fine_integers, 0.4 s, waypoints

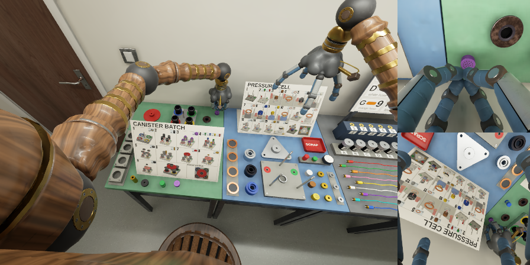R 750 -215 1236, 0 0 -100, 0 100 0, 195, tips 0 -110 179, 109 0 179, 0 109 179, -109 0 179. L 860 134 917, 11 -1 -99, -84 54 -9, 3, tips 0 10 178, 12 -1 179, -1 -12 179, -13 0 179. Base. Camera 108 22 1719, 54 18 -82, 31 -95 0
75020,-21504,123615,4,-31400,14,19540,0,-10963,17891,10937,-5,17899,0,10944,17897,-10939,-4,17898,86010,13418,91699,-14679,26704,-875,254,0,1022,17838,1195,-98,17882,-71,-1191,17881,-1305,-6,17894,0,0,0

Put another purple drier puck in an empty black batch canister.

75068,-21592,123542,6,-31390,19,19540,0,-10955,17894,10935,-12,17901,0,10935,17901,-10935,-12,17901,85704,13892,91845,-15111,27509,-50,4140,0,3022,17938,3075,-27,17896,29,-3091,17881,-3105,-6,17894,-8,10,4
